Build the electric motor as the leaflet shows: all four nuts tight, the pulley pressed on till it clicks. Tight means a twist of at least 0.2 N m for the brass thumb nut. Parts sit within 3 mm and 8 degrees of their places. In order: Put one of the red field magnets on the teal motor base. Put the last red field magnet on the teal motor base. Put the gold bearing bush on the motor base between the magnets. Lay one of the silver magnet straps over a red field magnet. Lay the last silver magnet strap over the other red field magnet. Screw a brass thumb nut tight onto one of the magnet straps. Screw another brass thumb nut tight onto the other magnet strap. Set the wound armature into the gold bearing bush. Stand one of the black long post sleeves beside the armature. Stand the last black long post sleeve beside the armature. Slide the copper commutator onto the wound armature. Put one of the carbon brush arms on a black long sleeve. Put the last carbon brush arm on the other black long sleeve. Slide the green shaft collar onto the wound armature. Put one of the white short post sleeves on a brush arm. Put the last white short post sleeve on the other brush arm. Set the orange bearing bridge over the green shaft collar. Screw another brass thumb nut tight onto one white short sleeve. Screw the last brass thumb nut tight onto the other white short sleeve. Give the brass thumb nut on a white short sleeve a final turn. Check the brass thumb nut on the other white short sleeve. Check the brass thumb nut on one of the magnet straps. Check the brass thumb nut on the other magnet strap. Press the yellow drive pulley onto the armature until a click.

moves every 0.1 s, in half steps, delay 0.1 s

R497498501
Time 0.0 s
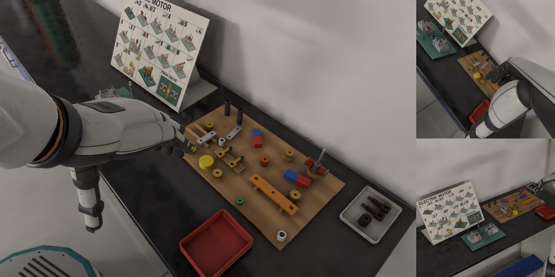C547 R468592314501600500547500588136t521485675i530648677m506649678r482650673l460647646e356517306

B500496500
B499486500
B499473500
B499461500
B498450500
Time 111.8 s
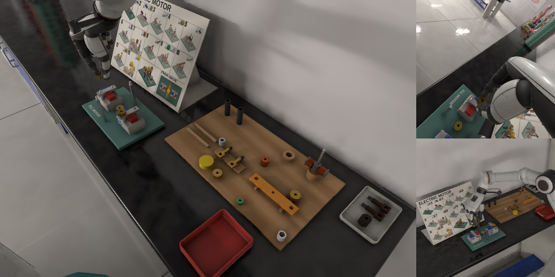C547 R417615428498600502419498558008t521546677i522585678m509564589r485561579l469559572e397524326

R478552505
R496542500
R502524497502500501500
hold
hold
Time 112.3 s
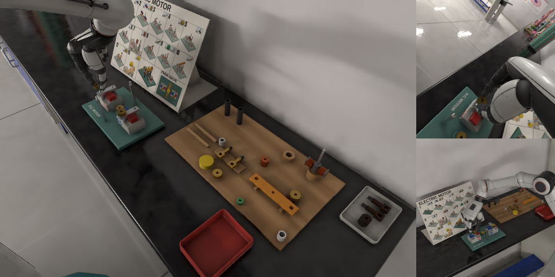C547 R413626429497600503417496556008t521546677i522585678m509564589r485561579l469559572e397526330

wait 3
R502498497
hold
R502498497
hold
hold
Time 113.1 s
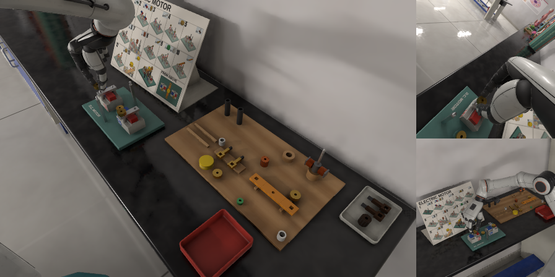C547 R413626429497600503418496556008t521546677i522585678m509564589r485561579l469559572e397526329

hold
R501502498t505519494
R501504498498500499500
R501506498
R499506497
R499506497
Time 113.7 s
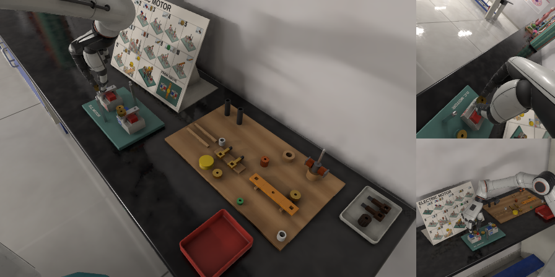C547 R413627429497600502418497556008t523546677i522585678m509564589r485561579l469559572e397527330

R499504497
R499506497
R499506497
Rt502519494
hold
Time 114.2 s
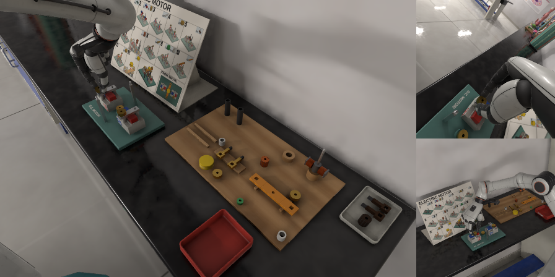C547 R413629429497600502418497557008t522546677i522585678m509564589r485561579l469559572e397527331

hold
Rt501510497i501491497
Rt501500500i500499500
Rt500499500i500501500
R499502494t501499500i500502500
R491506480t501498500i500502500
R486506465499500497500t501497500i500502500
R502502471t500497500i500503500m500500501r500500501l500500501
R525500487t499499500i499503500m500501505r500500504l500499502
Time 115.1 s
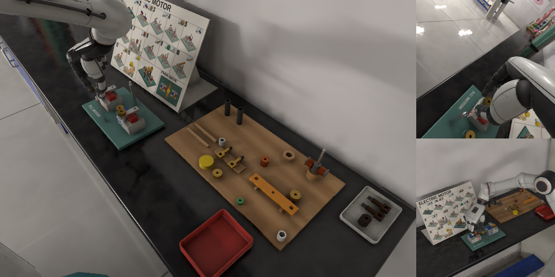C547 R412630425499600502418498557014t523542677i522589678m509564589r485561579l469559572e396525328

R537500516m500498509r500499506l501497507
R535498539m500499506r501496506l501498505
R523498550r500497505
R500498545i500490498m500500503r500498504l501500502
R469498526i500495499l501499503
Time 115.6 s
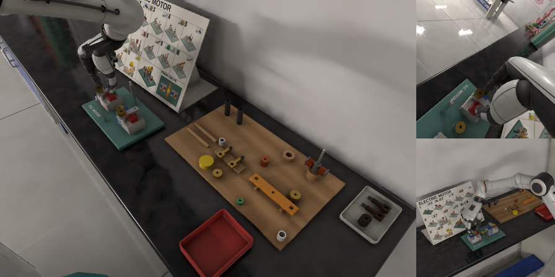C547 R418631432498600501417498556016t522541677i521593679m510563596r486558587l469557578e400530333

R453496503i500499500m499500503r500500503l501499505
R456496477i500501500m499500503r500500503l501499503
R463496458m499500503r500500503l500500503
R478498446t507506499m500500503
R499498450t509511499m500500503
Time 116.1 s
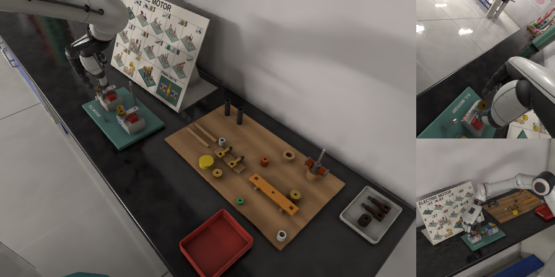C547 R409630429499600502417498556023t517533678i522592678m509562602r486557592l470555583e395526331

R528500471t504507499
R546500494t500501500m500500502r500500501
R546500520m500500502l501500501
R536498540t498498500
R521498549i499494499
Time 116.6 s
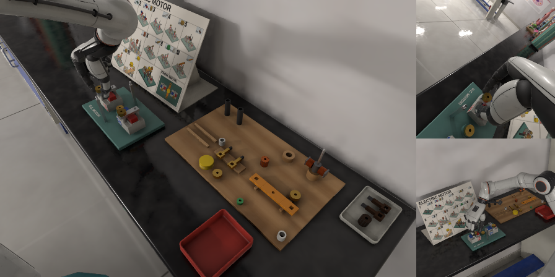C547 R416630427498600502417497556017t522542677i522599679m509562605r486557593l470555584e398526329

R498498544i500491498
R469498526
R454496502i500499500
R454496475
R461496456i500501500
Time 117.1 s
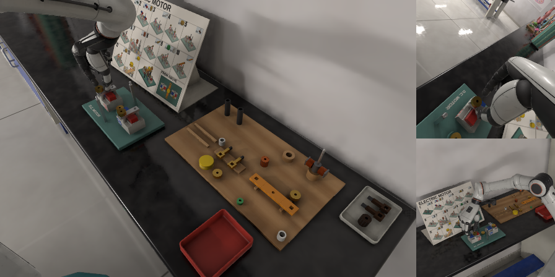C547 R412630434499600501417498556018t517538677i522591678m509562605r486558594l470555585e398530334

R479498447t508506500
R501500451t510511499
R528500471t505508499
R545500493t500501500
R546498520
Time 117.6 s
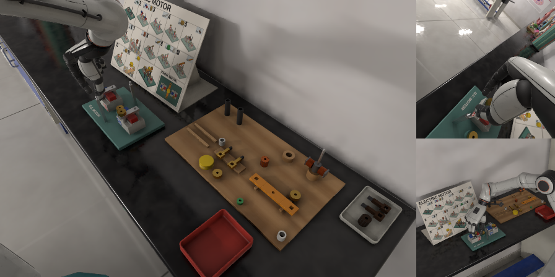C547 R412630424499600502418498556012t524543676i522591678m509562605r486558594l470555585e395524327

R536500540
R523498550t499499500i499494499
R498498544i499491499
R469496523i500496500
R453496503i500499500
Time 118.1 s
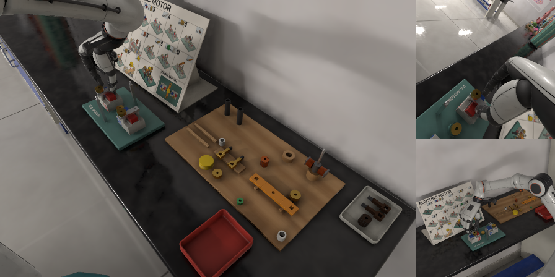C547 R417630434498600501417498556014t522542677i521591678m509562605r486558594l470555585e400531335

R454498475i500501500
R461498456
R478500446t508506499
R499500450t510511499
R528500471
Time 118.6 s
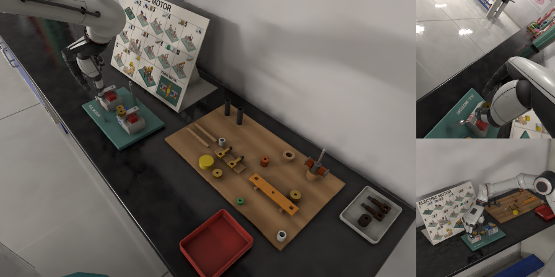C547 R409630426499600502417498556016t521540677i522591678m509562605r486558594l470555585e395525328

R546500491t500501500
R548500518t499499500
R535498539t498498500
R522498552i499494499
R503498544i500490498
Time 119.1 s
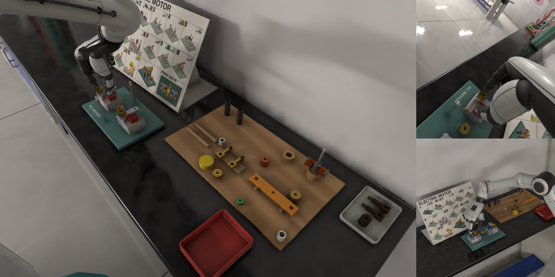C547 R418630430498600502417498556017t522542676i521597679m509562605r486558594l470555585e399528331

R491498525i500496499
Ri500499500
R498498499i500501500
hold
R497498498
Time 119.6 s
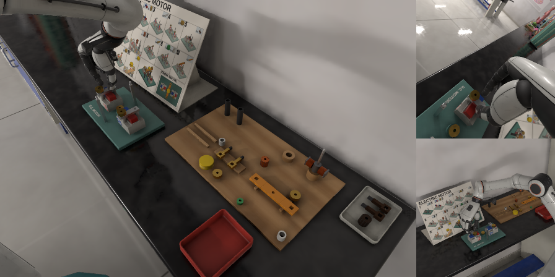C547 R417630435498600501417498556014t521541676i522591678m509562605r486558594l470555585e400531335

R479496499
R460494496
R456496477501502498500
R461498456
R479500444t508506500
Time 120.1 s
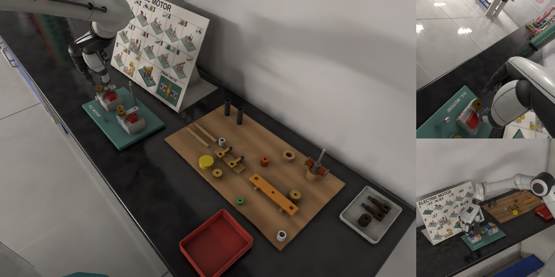C547 R411630432500600502418499557021t512534677i522591678m509562605r486558594l470555585e396528332

R499500450t511511499
R528500471499500502500t506509499
R548500492t501501500
R549500519t499499500
R536498540t498498500
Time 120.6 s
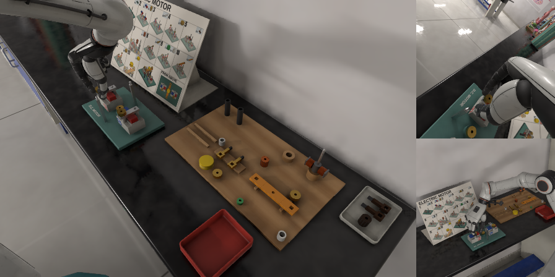C547 R415630425498600502418497557014t523543676i522595678m509562605r486558594l470555585e396524327

R521498549
R498498544i500491498
R469496526
R453496503i500499500
R454496475i500501501
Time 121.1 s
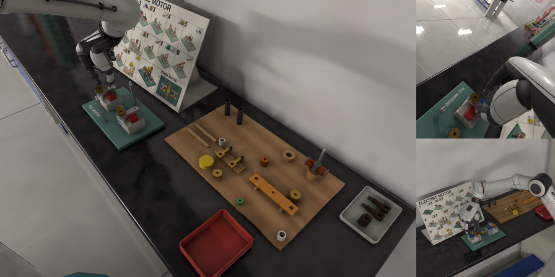C547 R414630435498600501418498557013t522542676i522590677m509562605r486558594l470555585e399531335

R463498458
R479500447t508506500
R499500450t510511500
R527498469t505508499
R545500493t500501500
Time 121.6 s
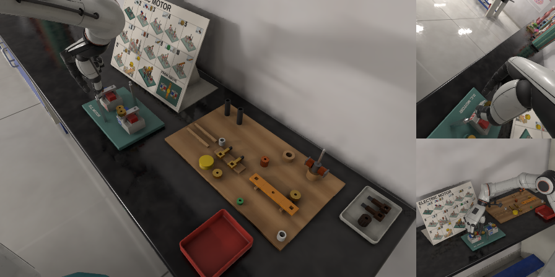C547 R410630424499600502418498557014t523542677i522592678m509562605r486558594l470555585e394524327

R546500520
R536500540t498498500
R523498550i499494499
R498498544t499499500i499491498
R469496526i500496499
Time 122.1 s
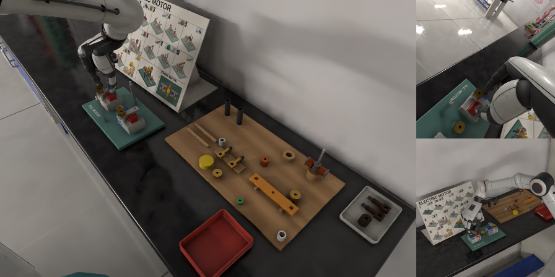C547 R418630433498600501418498557014t522542677i522592679m509562605r486558594l470555585e400530333

R453496503i500500499
R454496475i500501500
R461498456
R479500444t508506499
R500500448t511511499
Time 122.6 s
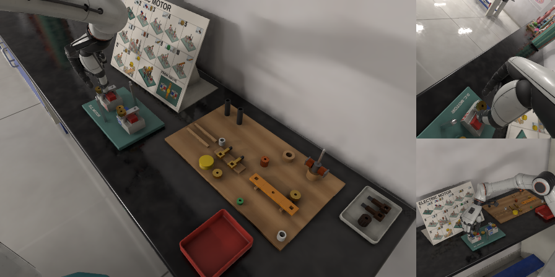C547 R409630429500600502418499557023t515533678i522591678m509562606r486558594l470555585e395526330

R528500471t506508499
R545500493t501501500
R546500520t498499500
R536498540
R523498550t498499500i499494499
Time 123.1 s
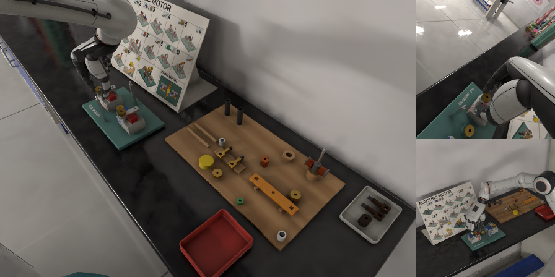C547 R416630427498600502418497557017t523542676i522599679m509562606r486558594l470555585e397526329

R498498544i500491498
R469496526i500496499
R453496503i500499500
R453496477i500501500
R461498456
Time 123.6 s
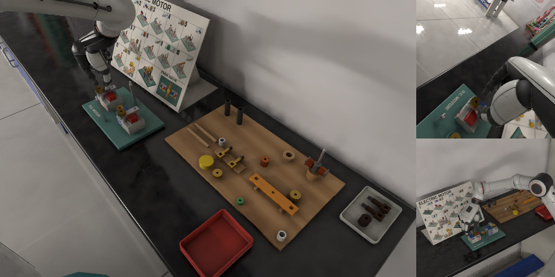C547 R412630434499600501418499557017t517538677i522591678m509562605r486558594l470556585e398530334

R479500444t508505500
R499500450t511511499
R528500471t506508499
R546500491t500502500
R548500518t498499500
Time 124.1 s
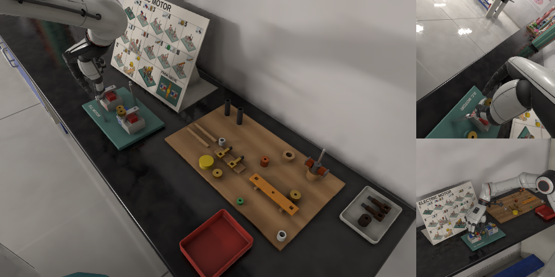C547 R412630424499600502418498557012t524543676i522591678m509562605r486558594l470556585e395524326

R536498540
R522498552
R502498546i500491499
R493498526
R494496506i500499500
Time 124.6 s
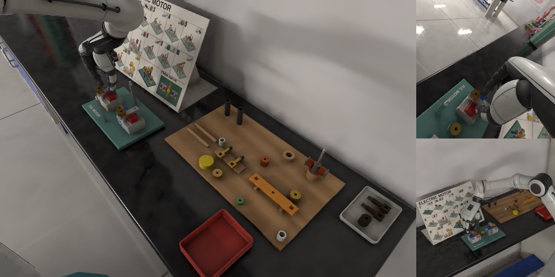C547 R418630435498600501418498557014t522542676i522591678m509562605r486558594l470556585e400531335

hold
hold
R479498499
R458498495
R451498476
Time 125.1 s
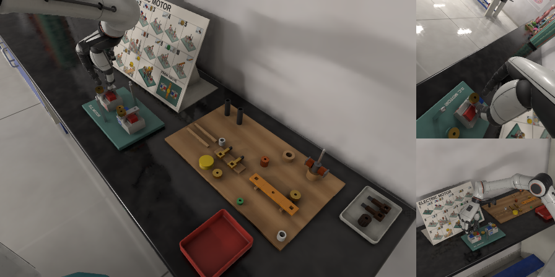C547 R414630435499600502418498557014t522542676i522591678m509562605r486558594l470556585e399530335

R461498456
R479500444t508506500
R499500450t511511499
R528500471t505508499
R548500492t500501500
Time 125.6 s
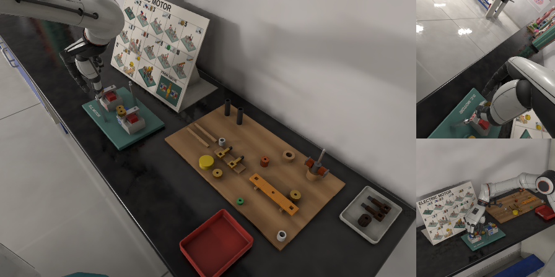C547 R410630424499600502418498557013t523542677i522591678m509562605r486558594l470556585e394523327

R548500518
R536498540t498498500i499500500
R522498552i499495499
R499498547i499491499
R469498526i500496499
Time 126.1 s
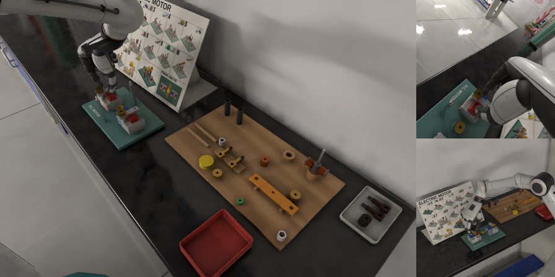C547 R418630433498600501418498557015t521541676i521593678m509562605r486558594l470556585e400530333

R454496502i500499500
R454496475i500501500
R461496456
R478498446t508506500
R499500450t511511499
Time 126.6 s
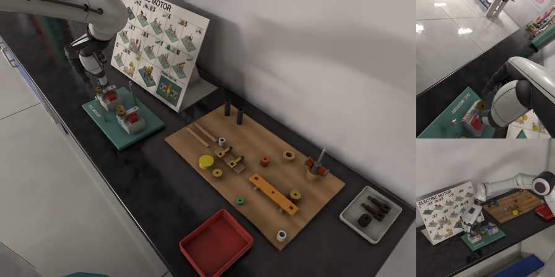C547 R409630429500600502418499557023t516533677i522591678m509562605r486558594l470556585e395526330

R528500471t505509499
R548500492t500502500
R546500520t498499500
R536498540
R523498550i499494499
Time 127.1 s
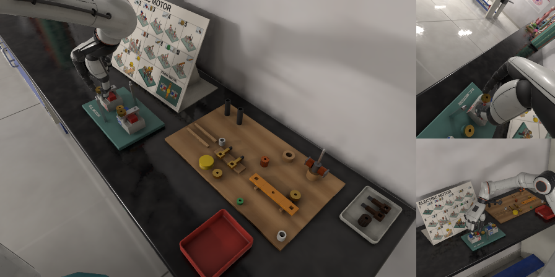C547 R416630427498600502418497557017t522543677i522598679m509562605r486558594l470556585e397526329

R498498544i500491498
R469498526i500497499
R453496503
R454496475i500501500
R461496456
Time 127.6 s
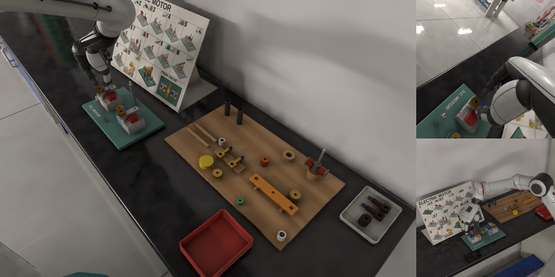C547 R412630434499600501418499557018t517538677i522591678m509562605r486558594l470556585e398530334

R479500447t508506500
R499500450t510511499
R528500471t505508499
R545500493t500501500
R548498518
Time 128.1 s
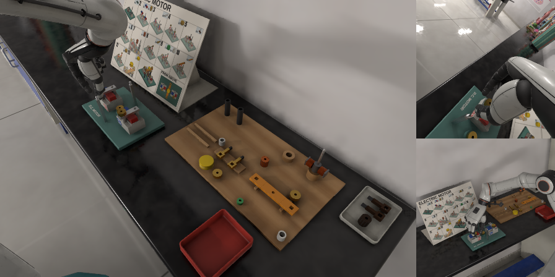C547 R412630424499600502418498557012t523543676i522591678m509562605r486558594l470556585e395524326

R536498540t498498500
R523498550i499494499
R503500544i500491499
R491498525i500497500
R493496507
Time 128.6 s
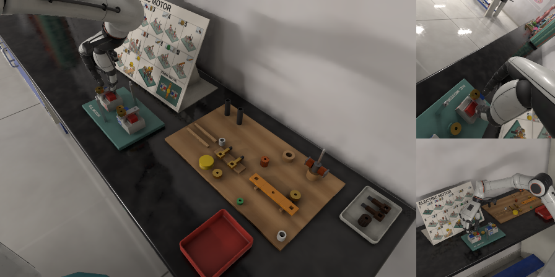C547 R418630435498600501418498557014t522541676i522591678m509562605r486558594l470556585e400531335

Ri500501500
hold
R497498498
R478498498
R459498493
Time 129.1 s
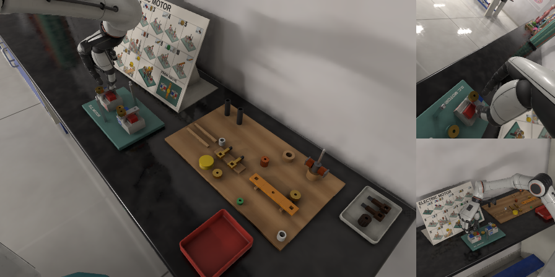C547 R416630435499600502418498557014t521541676i522591678m509562605r486558594l470556585e399531335

R457498475
R463498458
R479500444t508506500
R498500447t511511499
R527500469t506509499
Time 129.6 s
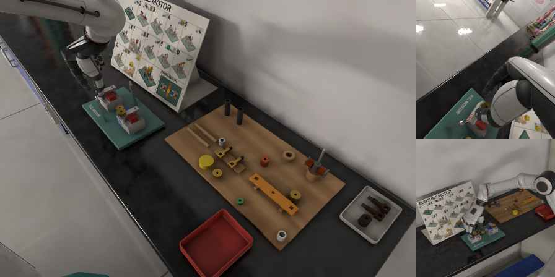C547 R409630426499600502418498557016t521539677i522591678m509562605r486558594l470556585e394524328

R546500494t500501500
R546500520
R536498540
R523498550t499499500i499494499
R501498543t499499500i499491498
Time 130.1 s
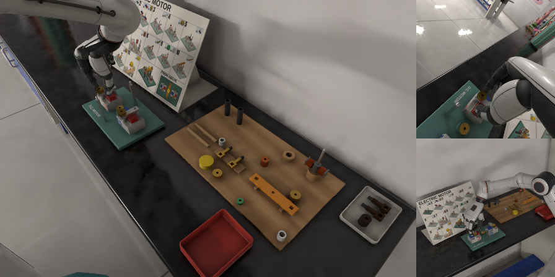C547 R418630430498600502418498557016t522542677i522596679m509562605r486558594l470556585e399528331

R488498519i499497499
R485496493i500499500
R483496475i500501500
R480498468
R485498479
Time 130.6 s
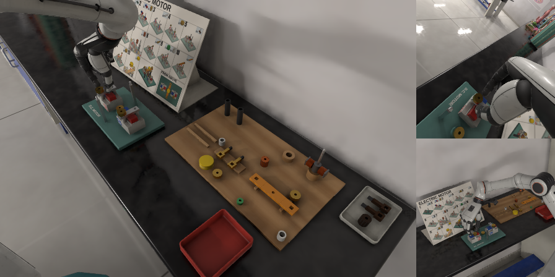C547 R415630431499600502418498557014t521541677i522591678m509562605r486558594l470556585e398529333

R494498491
hold
hold
R502500497t500503500i500499500
R502502497t500505500i500497500
R501502498t500505500
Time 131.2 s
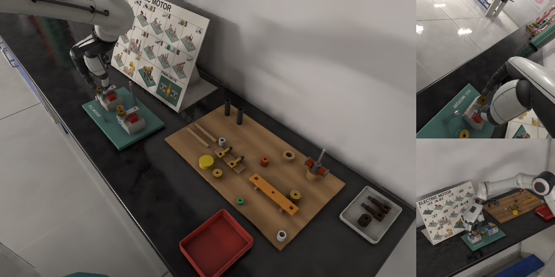C547 R413630429499600502418498557013t521543677i522591678m509562605r486558594l470556585e397527331

Rt500501500i500496500
Rt500499500i500496501
R499498497500504500500i500496500
R499498497500518500500t500507498i500496498
R499498497500530500500t501519495i502486495m500500496r500500497l500500497
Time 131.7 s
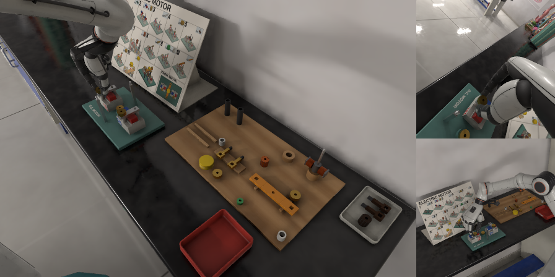C547 R413631429499600501420498559010t521543677i522587679m509562605r486558594l470556585e397527330

R499498497500542500500t503529491i504477491r500500496l501500496
R501496498503548499500t505531490i505474490m500500495r500500496
R501496498503548499500t506531489i505474490m500500495r500500496l501501496
R501496498501550498500r500500496
R498496499501548498500i503473489m500500496r500501496l501501497
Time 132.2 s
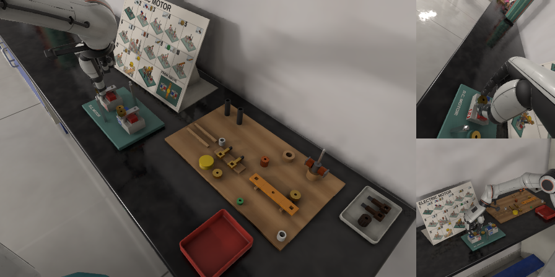C547 R414631429499600501450498587006t519547676i524586678m509562599r486557588l470556579e392521322

R498496499501544498500m500500496r500501496l500501497
R500496500501540498500
R500496500502538497500t509530490m500500496r500501496l500501497
R501496498502534497500t509530489i504474490m500500496r500501496l500501497
R501496498501532498500
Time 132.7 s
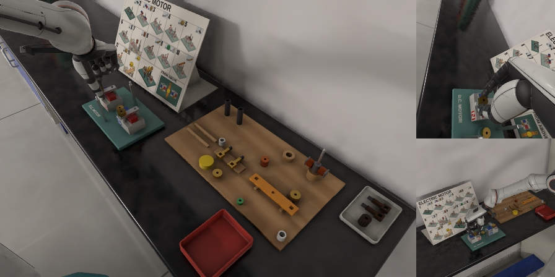C547 R414631429500600502487498599006t517547676i523586677m509563593r486559583l470558575e385516315

R503498499501528498500t510530489m500501497r499502498l500501498
R501496498501524498500
R501496498501522498500
R501498498501520498500t512531489m500501499r500501499
R501496498501514498500
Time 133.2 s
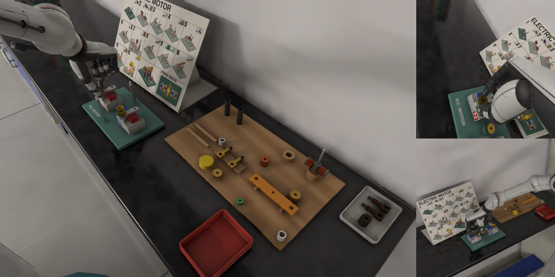C547 R414631429500600502510498599007t516546676i523586678m509564590r486560580l469559572e382514312

Rt514531489
hold
Rt515531489
Rt512524493i502480493
Rt504508498i500493498
R501498498500500500500t500499500i500501500
R501498498t500499500i500501500
R499498497500502500500t500499500i500502500
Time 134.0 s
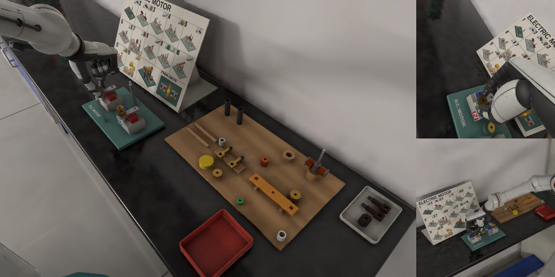C547 R414631429501600503514497599010t516545676i523586678m509564589r486561580l469559572e381514311

Rt500499500i500502500
R499496497t501494500i500506500m500499502r500499502l500499502
R499484497t504493499i499507500m500501505r500496504
R499468497t505495500i499505500m500499507r500497508l501497507
R500450496t504499500i499502500m499500508r500499506l501498505
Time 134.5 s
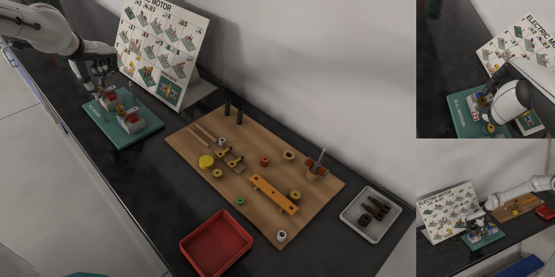C547 R414629429501600503515497599018t517539676i523592678m509564591r486559582l469558574e381514311

R502438497i499500500m499499505r500500504l502497505
R501438498m500500503r500500503l501498504
R499452497m500500503r500500503
R501472498m500500503r500500503
Rm500500503r500500503l500501502
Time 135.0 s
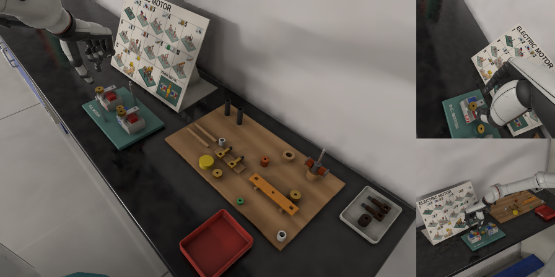C547 R414615429501600503515497599020t521538676i522595678m509563599r486557590l470554581e379512305

Rm500500503r500500503
Rm500500503l500501502
R499498497
Rt501500500m500499502 B501494500
Rm500499502 B503486500
